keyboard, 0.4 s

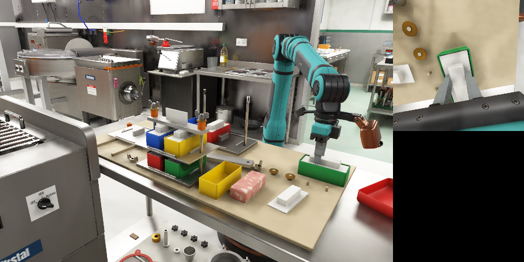R 395 389 825, 0 100 0, 61 0 80, 27. Base. Camera 465, 0 34 94, 100 -1 0

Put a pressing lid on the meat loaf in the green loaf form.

> r1 z40
